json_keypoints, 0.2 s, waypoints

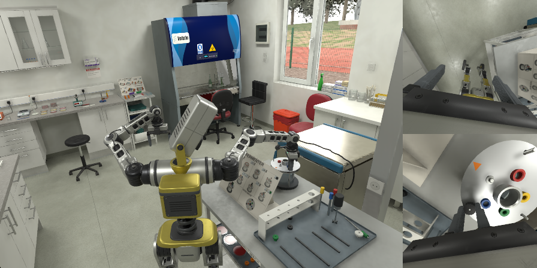R 386 -633 165, 0 0 -100, 100 -8 0, 25. L 407 165 373, 0 0 -100, 0 -100 0, 110. Base. Camera -976 -142 1004, 92 3 -39, 1 -100 -7
{"right": {"points": [386.6, -632.1, 285.1, 364.1, -630.8, 165.2, 408.6, -634.4, 165.1]}, "left": {"points": [406.8, 164.7, 493.4, 406.9, 99.7, 373.4, 406.7, 229.7, 373.3]}, "base": [0.0, 0.0, 0.000]}

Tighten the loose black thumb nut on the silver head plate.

{"right": {"points": [387.6, -630.6, 285.1, 369.8, -619.3, 165.2, 404.4, -642.5, 165.1]}, "left": {"points": [406.8, 165.1, 493.3, 406.9, 100.0, 373.3, 406.7, 230.0, 373.2]}}
